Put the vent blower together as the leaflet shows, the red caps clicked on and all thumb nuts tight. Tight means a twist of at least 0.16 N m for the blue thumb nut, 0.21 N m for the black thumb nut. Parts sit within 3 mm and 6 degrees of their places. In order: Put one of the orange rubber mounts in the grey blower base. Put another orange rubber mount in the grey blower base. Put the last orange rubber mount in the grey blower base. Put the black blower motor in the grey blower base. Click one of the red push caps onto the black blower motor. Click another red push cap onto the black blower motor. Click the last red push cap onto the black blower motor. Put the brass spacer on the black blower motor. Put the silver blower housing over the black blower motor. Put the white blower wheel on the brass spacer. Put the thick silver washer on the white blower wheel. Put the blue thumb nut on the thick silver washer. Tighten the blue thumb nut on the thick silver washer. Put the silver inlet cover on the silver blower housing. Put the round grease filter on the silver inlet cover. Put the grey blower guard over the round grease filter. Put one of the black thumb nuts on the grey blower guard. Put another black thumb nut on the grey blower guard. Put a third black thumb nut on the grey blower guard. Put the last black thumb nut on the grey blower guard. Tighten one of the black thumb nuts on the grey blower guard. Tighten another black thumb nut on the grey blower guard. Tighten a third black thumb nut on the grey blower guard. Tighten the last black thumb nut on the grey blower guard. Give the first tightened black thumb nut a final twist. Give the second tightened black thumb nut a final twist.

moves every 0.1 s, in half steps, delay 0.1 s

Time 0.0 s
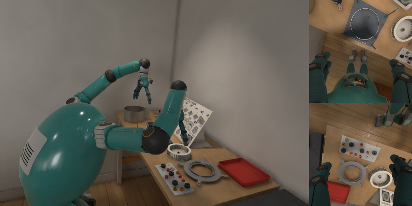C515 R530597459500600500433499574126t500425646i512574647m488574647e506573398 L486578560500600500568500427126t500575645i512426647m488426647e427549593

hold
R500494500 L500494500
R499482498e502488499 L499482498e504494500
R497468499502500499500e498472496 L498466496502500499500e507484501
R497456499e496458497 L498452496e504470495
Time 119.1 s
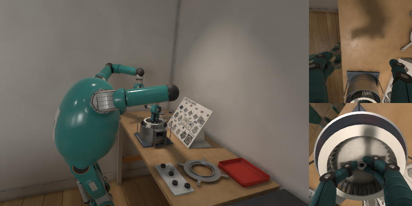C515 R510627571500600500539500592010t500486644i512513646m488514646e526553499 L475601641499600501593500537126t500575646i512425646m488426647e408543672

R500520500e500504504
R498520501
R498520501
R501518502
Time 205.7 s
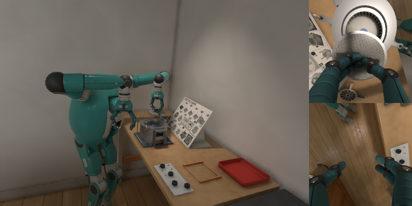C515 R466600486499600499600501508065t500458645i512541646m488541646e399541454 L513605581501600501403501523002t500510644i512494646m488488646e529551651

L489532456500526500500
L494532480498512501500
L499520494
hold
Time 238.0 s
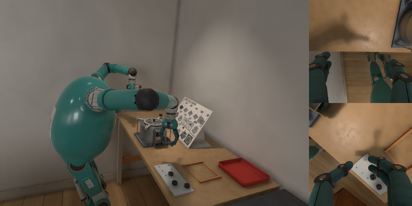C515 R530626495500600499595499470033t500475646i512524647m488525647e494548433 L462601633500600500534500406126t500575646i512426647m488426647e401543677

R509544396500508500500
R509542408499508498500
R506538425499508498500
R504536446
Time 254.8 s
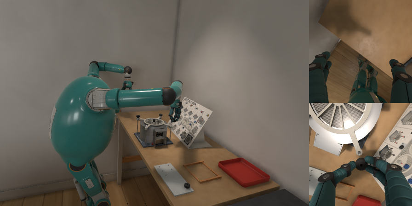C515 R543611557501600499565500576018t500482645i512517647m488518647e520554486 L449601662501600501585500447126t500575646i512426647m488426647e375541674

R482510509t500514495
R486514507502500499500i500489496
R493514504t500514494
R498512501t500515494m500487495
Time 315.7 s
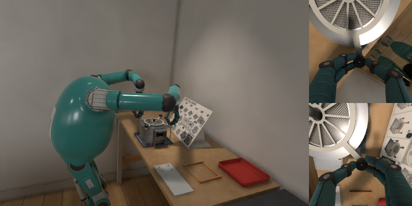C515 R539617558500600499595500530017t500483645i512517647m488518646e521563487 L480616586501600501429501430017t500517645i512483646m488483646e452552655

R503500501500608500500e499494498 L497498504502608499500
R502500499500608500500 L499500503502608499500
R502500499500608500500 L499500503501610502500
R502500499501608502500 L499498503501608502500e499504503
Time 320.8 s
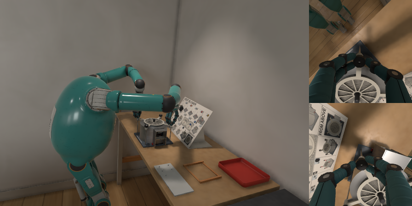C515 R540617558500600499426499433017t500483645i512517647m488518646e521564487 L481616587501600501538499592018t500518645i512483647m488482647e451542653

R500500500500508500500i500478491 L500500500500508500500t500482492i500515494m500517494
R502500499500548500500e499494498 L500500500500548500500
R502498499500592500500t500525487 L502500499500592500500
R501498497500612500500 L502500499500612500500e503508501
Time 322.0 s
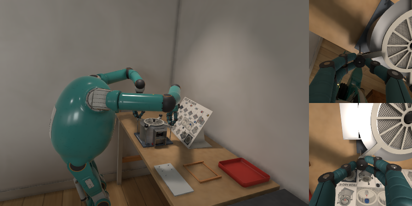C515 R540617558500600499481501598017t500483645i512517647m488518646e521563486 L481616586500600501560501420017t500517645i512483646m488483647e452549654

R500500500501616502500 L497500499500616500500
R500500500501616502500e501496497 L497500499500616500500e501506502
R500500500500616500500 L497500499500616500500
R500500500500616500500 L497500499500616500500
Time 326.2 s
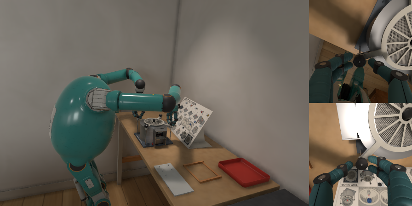C515 R540617558500600499455501589033t500475645i512525647m488524646e521564486 L481616586500600501579500439033t500525645i512475647m488475646e452548654

R501500502499384498500e499496503 L501500502500386500500
R501500502500384500500 L499500503500384500500
R501498502500384500500 L499500503498384501500
R499502503499384498500 L499502503498384501500e496484500
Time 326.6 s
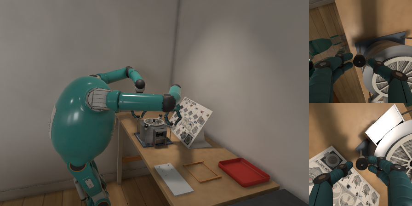C515 R541617558500600499401500511033t500475645i512525647m488524646e521564487 L481616586501600501595499532033t500525645i512475647m488475646e451545653

R499500503499384498500 L499500503500384500500
R498500501500394500500t500503500i500495500m500496500e500496500 L498498501500394500500t500497500i500504500m500504500
R500500500500434500500t500504500 L498500501500432500500t500496500i500505500
R500500500500476500500t500504500i500494499m500495500 Lt500496500i500505500m500504500
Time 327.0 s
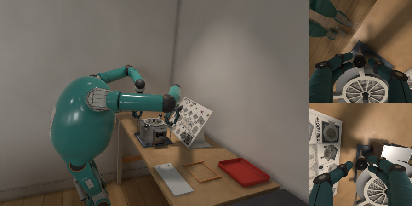C515 R540617558500600499423499436029t500476645i512523647m488523646e521564487 L481616587501600501542499591030t500524645i512477647m488477646e451542653

Rt500504500i500494499m500495500 Lt500496500i500505500m500504500
Rt500504500i500495500m500496500 Lt500496500i500505500m500504500
Rt500504500i500501500m500495500 L500500500500500500500t500496501i500501500m500504501
Rt500504499i500497499m500497499 Lt500501500i500501499m500501500
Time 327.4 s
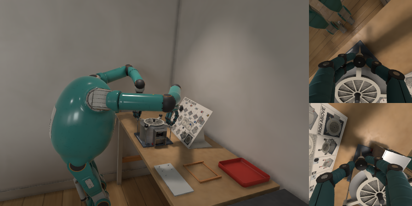C515 R540617558500600499426499433021t500480646i512519647m488518647e521564487 L481616587501600501538499592021t500519646i512481647m488481647e451542653

Rt500514494i500489496m500489496 Lt500491496i500509497m500507497
Rt500523489i500481492m500482492 Lt500481491i500517494m500515494
Rt500525487i500480491m500480491
R500498500500508500500t500525488i500480492m500479492 L500498500500508500500
R502498499500550500500 L502498499500548500500
R502498499500592500500 L502500499500592500500
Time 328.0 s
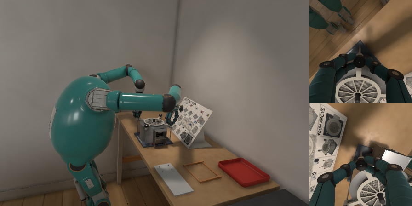C515 R540617558499600499425499434017t500482644i512516646m488517646e521564487 L481616587501600501541499591018t500518644i512483646m488482646e451542653

R502498499500612500500m500479491 L502498499500612500500
R501498497500614500500e500494496 L502498499500614500500t500481492i500516494m500514495e503508501
R501500497500616500500 L501500497502616499500t500479490i500518493m500517493
R501498497500616500500 L501500497502616499500t500476489i500520492m500519493
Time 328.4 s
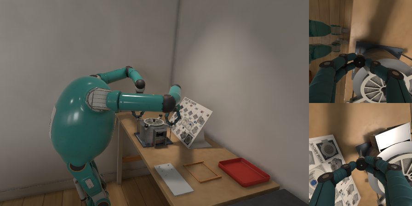C515 R540617558500600499401500516017t500483644i512517646m488517646e521564487 L481616587500600501596500527018t500518644i512483646m488482646e452545653

R501498497500616500500 L501498497500618500500t500475488i500521491m500520492
R501500497500616500500e498496496 L501498497500616500500m500519492e501508502
R499500498500616500500 L498500496500614500500
R499498498500616500500 L498500496500616500500
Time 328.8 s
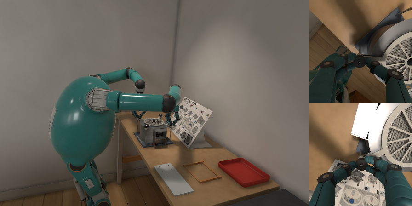C515 R540617558500600499441501581017t500483644i512517646m488517646e521564486 L481616586500600501588500452017t500517644i512483646m488483646e452548653

R499500498500616500500 L497498499500616500500
R500500500500616500500e499496498 L497498499499616498500e499506503
R500498500500616500500 L497500499500616500500
R500498500500616500500 L497498499500616500500
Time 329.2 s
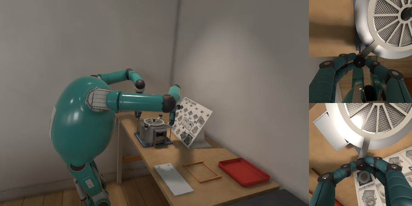C515 R540617558500600499534501594017t500483644i512517646m488517646e521563486 L481616586501600501509501400017t500517644i512483646m488483646e453551654

R500500500501616502500 L497498499500616500500
R500500500501616502500e500496500 L498500501500616500500e499506503
R500500500500616500500 L498500501500616500500
R500500500500616500500 L498498501500616500500
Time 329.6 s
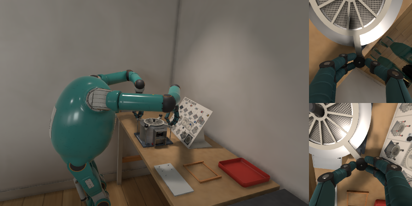C515 R539618558500600499594500534017t500483644i512517646m488517646e521563486 L480616586500600501429501430017t500517644i512483646m488483646e453553655

R502500499501616502500 L499498503500616500500
R502500499501616502500e501496502 L499498503500616500500e497506504
R502500499498616501500 L499498503502616499500
R502500499498616501500 L501500502502616499500
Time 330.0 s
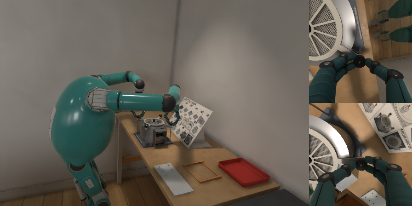C515 R540618559500600499586499449017t500483645i512516646m488517646e521563487 L480616586500600501400500510017t500517644i512483646m488483646e452555655

R502500499501616502500 L501500502500616500500
R502500499501608502500t500519492i500484494m500484494e499496498 L501498502500608500500t500481492i500516494m500515494e497502504
R500500500500568500500t500506497i500495498m500494498 L501498502500568500500t500493497i500506498m500505498
R500500500500524500500t500499500i500501500m500501500 Lt500501500i500499500m500499500
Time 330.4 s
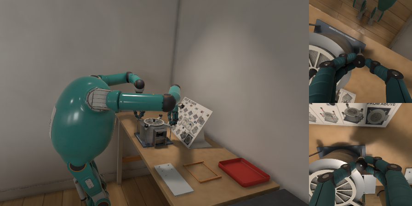C515 R540618559500600499523499403017t500482645i512516646m488517646e521563487 L480616587501600501439500579018t500517645i512483647m488483646e452556656

Rt500498500i500502500m500502500 Lt500502500i500498500m500498500
Rt500498500i500503500m500503500 Lt500503500i500497500m500497500
Rt500497500i500504500m500504500 Lt500504500i500496500m500496500
Rt500495500i500506500m500505500 Lt500505500i500495500m500496500
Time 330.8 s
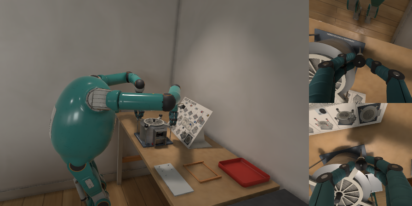C515 R540618559500600499518499402023t500479645i512519646m488520646e521563487 L480616587500600501442500581024t500521645i512480647m488479646e452556656

Rt500496500
hold
Lt500501501
hold
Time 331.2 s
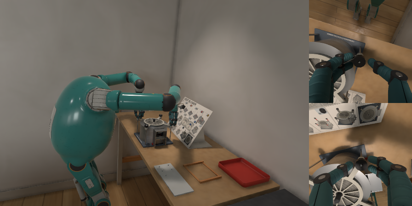C515 R540618559500600499518499402032t500475645i512524646m488524646e521563487 L480616587500600501441500581033t500525645i512475647m488476646e452556656

hold
R499498498500452500500 L499500498500452500500
R497498499499402498500 L499500498500404500500
R497500499499386498500 L499500498500386500500
R497500499500384500500e501498497 L499500498500384500500e499488498
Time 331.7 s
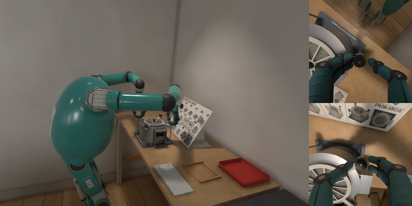C515 R540618559500600499569499428033t500475645i512525646m488524646e521563487 L480616587500600501407500536033t500525646i512475647m488476646e452556655

R499500498500384500500 L499500498498386501500
R501498497499384498500 L501498497500384500500
R501500497499384498500 L501500497500384500500
R501500497500384500500e500496496 L501500497500384500500e499486498
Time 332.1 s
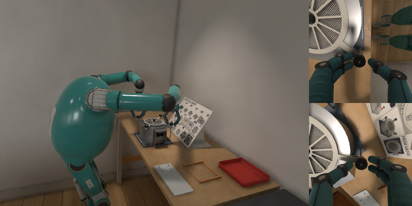C515 R539617558500600499600500507033t500475645i512525646m488524646e521564486 L480616586500600501412501452033t500525646i512475647m488476646e453554655

R501500497500386500500 L502500499500384500500
R501498497500384500500 L502498499499384498500
R501500497500384500500 L502500499497386499500
R502500499499386498500 L502500499498386501500e499488498
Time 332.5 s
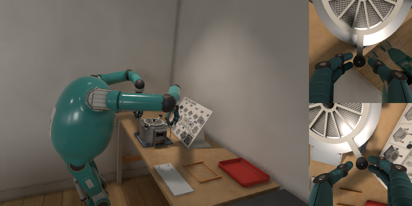C515 R540617557500600499567501574033t500475645i512525646m488524646e521563486 L480616586501600501470501404033t500525646i512475647m488476646e453552654

R503500501499386498500 L502500499498384501500
R503500501500384500500e501496502 L503500501500384500500
R503500501500384500500 L501500502500384500500
R503500501499386498500 L503500501500384500500e498486496
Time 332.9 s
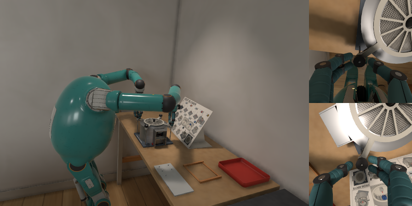C515 R540617557500600499475501597033t500475645i512525646m488524646e521564486 L481616586501600501564500423033t500525646i512475647m488476646e452549654

R501500502499386498500 L503500501500386500500
R501500502499384498500 L501500502498386501500
R501502502500384500500 L499502503498384501500e498488501
R501498502500384500500e501496502 L500500504500384500500
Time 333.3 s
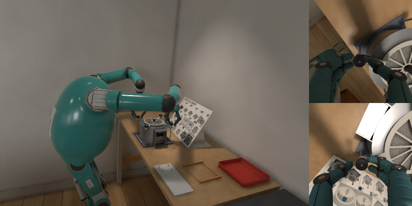C515 R540618558500600499410500543033t500475645i512525646m488524646e521564486 L481616586501600501600499499033t500525646i512475647m488476646e452546653

R500500500499384498500 L499498503500384500500
R501496502499386498500 L498498501500386500500
R499502503499386498500 L498502501498386501500
R499500503500392500500t500503500i500496500m500496500 L501500502498392501500t500495500i500505500m500504500
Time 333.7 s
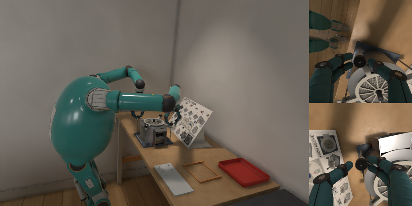C515 R540617558500600499405500469033t500475645i512525646m488524646e521564487 L481616587501600501573499569033t500525646i512475647m488476646e451544653

R500500500500432500500t500504500m500495500 L499500503500432500500t500494500i500506500m500505500
R500502500500476500500i500496500 L498500501500476500500t500494500
Rt500504500i500496500m500495500 Lt500494500i500506500m500505500
Rt500504500i500496500m500495500 Lt500494500i500506500m500505500
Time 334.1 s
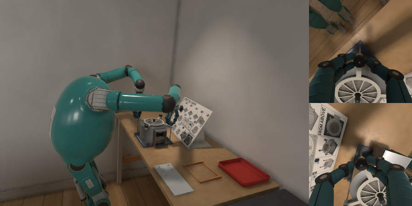C515 R540617558500600499426499433024t500479645i512520646m488520647e521565487 L481616587501600501539499592022t500519646i512481647m488480647e451543653

R500500500i500496500m500500501 Lt500498499i500501499m500501500
Rt500499500i500496500m500501499 Lt500489495i500508496m500507497
Rt500505499i500497499m500494498 Lt500479490i500516493m500515494
Rt500514494i500490496m500486495 Lt500472485i500522491m500521491
Rt500519492i500486494m500483494 Lt500473486
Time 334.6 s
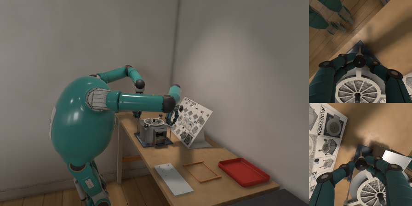C515 R540618558500600499426499433019t500482645i512517646m488518646e521565487 L481616587501600501539499592017t500517645i512483646m488482646e451543653

R500500500500508500500m500485495e500492500 L500498500500508500500
R500498500500548500500m500485495e500492500 L502498499500548500500e501498497
R502498499500592500500 L501498497502592499500
R501498497500612500500 L501498497502612499500
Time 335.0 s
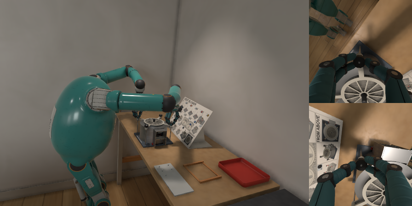C515 R540618558500600499407499464018t500482644i512517646m488518646e521564487 L481616587501600501569499572017t500517645i512483646m488482646e451544653

R501498497500616500500t500519492i500486495m500484494 L501498497500616500500
R501500497500616500500t500521490i500484494m500481493e500494496 L501498497500616500500
R501500497500616500500t500523489i500482493m500479492 L500498496500616500500e504506498
R501498497502616499500t500524488i500480492m500478491 L500498496502616499500
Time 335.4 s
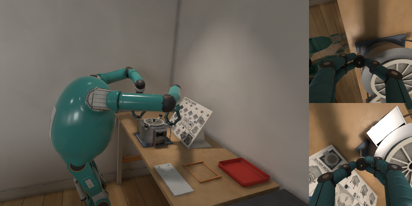C515 R540618558500600499412501548017t500483644i512517646m488518646e521563487 L481616586500600501600500493017t500517645i512483646m488482646e452547653

R501498497502616499500 L498498496502614499500
R499500498501616502500 L498500496500616500500
R499500498501616502500 L496500497500616500500
R499500498500616500500e500494500 L497498499500616500500e499506503
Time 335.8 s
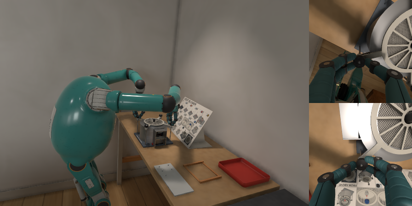C515 R540618558500600499481501598017t500483644i512517646m488518646e521564486 L481617586501600501559501419017t500517645i512483646m488482646e453550654

R499500498500616500500 L497498499500616500500
R499500498501616502500 L497498499500616500500
R500500500501618502500 L497498499500616500500
R500500500500616500500e501496502 L498500501500614500500e499504503
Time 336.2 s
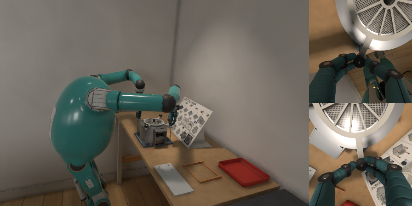C515 R539618558500600499554500584017t500483644i512517646m488518646e521564486 L481617586500600501486501401017t500517645i512483646m488482646e453551654

R500500500500616500500 L496498502500616500500
R502500499501616502500 L496498502500616500500
R502500499499616503500 L499500503500614500500
R500500500498616501500e499494503 L499498503502614499500e497506504
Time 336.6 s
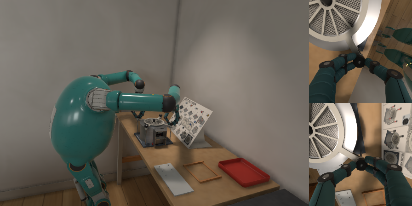C515 R539618558500600499599500512017t500483644i512517646m488517646e521564486 L480617586500600501415501447017t500517645i512483646m488482646e453553655

R502500499500616500500 L499498503501616497500
R502500499501616502500 L501500502500616500500
R502500499501616502500 L501498502500616500500e499504503
R502500499500616500500 L501498502500616500500
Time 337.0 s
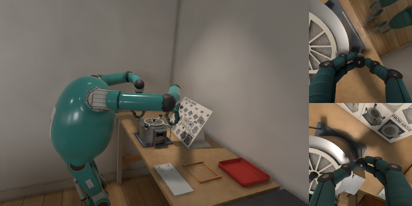C515 R540618559500600499564500423017t500483644i512517646m488517646e521564487 L480617587501600501409500542017t500517645i512483646m488482646e452556655

R502500499500608500500t500519492i500485494m500484494e500494500 L503498501502606499500t500480491i500516494m500516494
R499500498500568500500t500507498i500495499m500494499 L503498501502566499500t500493497i500506498m500505498
R499500498t500499500i500501500m500501500 L502498499500524500500t500501500i500499500m500499500
Rt500498500i500502500m500502500 Lt500502500i500498500m500498500
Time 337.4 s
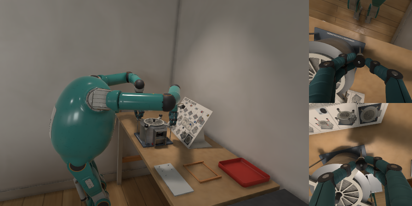C515 R540618559501600499518499402019t500482645i512517646m488518647e521563487 L480617587501600501441500581019t500518645i512482646m488482646e452557656

Rt500498500i500503500m500503500 L500500500t500502500i500497500m500497500
Rt500497500i500504500m500504500 Lt500503500i500496500m500496500
R500500500t500495500i500505500m500505500 Lt500505500i500495500m500495500
Lm500497500
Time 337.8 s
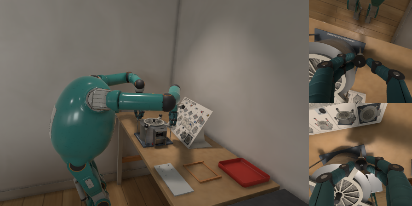C515 R540618559500600499518499402028t500477645i512521646m488522647e521563487 L480617587501600501442500581028t500523645i512478647m488477646e452557656

Ri500503500
hold
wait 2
R500500500500454500500 L500500500500452500500
R497500499500406500500 L499500498500406500500
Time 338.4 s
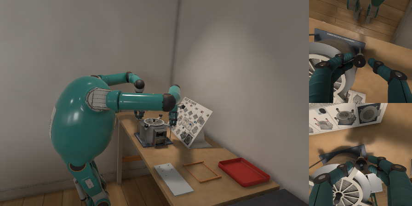C515 R540618559500600499523499403033t500475645i512524646m488525647e521563487 L480617587501600501437500578032t500525646i512476647m488476646e452557656

R497500499500390500500 L499498498500390500500e499488498
R499498498500390500500 L499498498498388501500
R499498498499390498500 L499498498498388501500
R499502498499388498500e501496497 L499502498500388500500
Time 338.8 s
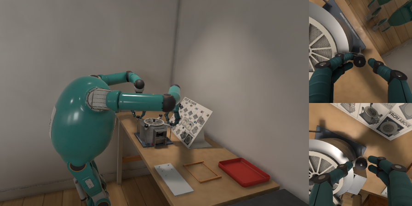C515 R540617558500600499581500442033t500475645i512524646m488525647e521563487 L480616586501600501401501517032t500525646i512476647m488476646e452555655

R499500498500388500500 L501500497500388500500e503486496
R501498497500388500500 L501500497500388500500
R501498497499388498500 L502498499500388500500
R501500497499396498500t500504500i500496500m500495500 L502500499498396501500t500496500i500504500m500503500
